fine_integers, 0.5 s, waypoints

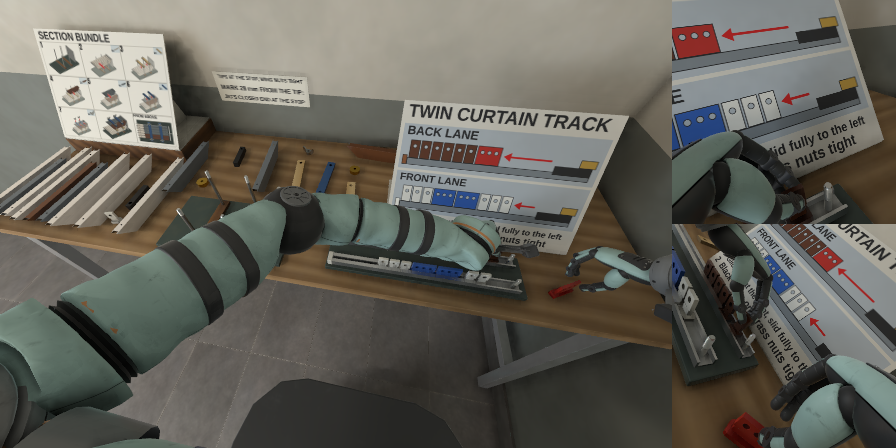R 449 -395 62, 1 10 -99, 91 42 5, 17, tips 12 24 105, 17 54 105, 3 54 105. L 500 -256 49, -1 -59 -80, -100 1 0, 0, tips 13 -33 104, 18 -46 104, 3 -45 105. Base. Head 12 46. Camera 123 13 547, 61 14 -78, 20 -98 -2
44908,-39499,6184,-16661,-26080,-1417,1694,1249,2447,10453,1748,5434,10548,309,5367,10470,50015,-25568,4927,18474,-18603,6046,0,1283,-3301,10402,1802,-4586,10441,316,-4457,10478,0,0,0,2011,8005

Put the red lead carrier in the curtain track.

44924,-39503,6169,-16660,-26076,-1418,1741,1257,2343,10458,1746,5440,10547,311,5373,10467,49563,-25548,4608,18482,-19271,7139,0,1367,-4124,10114,1747,-4014,10207,374,-4218,10342,2,-20,0,2039,7993
